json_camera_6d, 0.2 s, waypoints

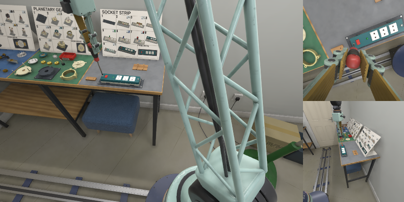R -297 -272 705, 0 64 77, 80 46 -38, 31. Base. Camera 590, 0 -64 -77
{"arm": {"position": [-0.297, -0.272, 0.705], "rotation": [0.597, -0.618, 0.512, 0.802, 0.459, -0.382], "gripper": 0.031}, "base": [0.000, 0.000, 0.000]}

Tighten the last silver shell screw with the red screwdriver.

{"arm": {"position": [-0.297, -0.272, 0.705], "rotation": [0.597, -0.618, 0.512, 0.802, 0.459, -0.382], "gripper": 0.022}, "base": [0.000, 0.000, 0.000]}
